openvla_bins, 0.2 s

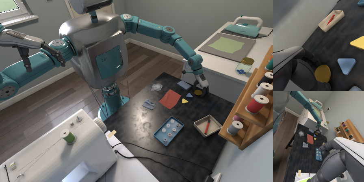R -334 -94 471, 8 70 71, 96 -25 14, 96, tips 15 -12 123, 21 106 124, 4 106 125. L 433 9 891, 9 70 71, -51 -58 63, 46, tips 15 -13 124, 21 -75 125, 4 -74 125. Camera 693, -9 -70 -71

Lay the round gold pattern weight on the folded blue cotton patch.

128 128 128 128 128 128 255 128 128 128 128 128 128 128 128 128 127 118 118 128 128 128 83 128 128 128 128 128 128 128 128 128
